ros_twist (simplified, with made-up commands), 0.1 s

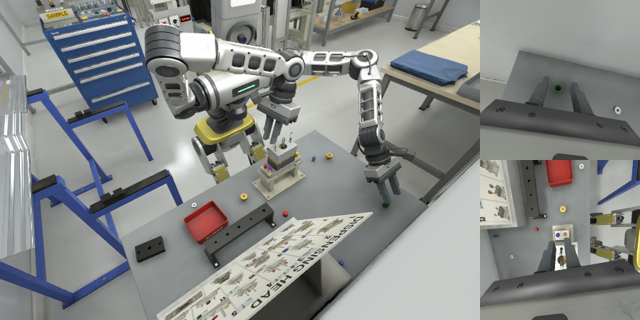R 335 -74 252, 4 -27 -96, -99 -14 0, 18. L 637 201 64, 67 0 -74, -1 -100 0, 42. Base. Camera 722 -428 714, -58 36 -73, 57 82 -5

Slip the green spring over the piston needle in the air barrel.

right_twist: {linear: {x: -0.016, y: -0.223, z: -0.088}, angular: {x: -0.06, y: -0.02, z: 0.60}}
right_gripper: {position: 0.018}
left_twist: {linear: {x: 0.000, y: 0.000, z: 0.000}, angular: {x: 0.00, y: 0.00, z: 0.00}}
left_gripper: {position: 0.042}
cmd_vel: {linear: {x: 0.000, y: 0.000}, angular: {z: 0.00}}
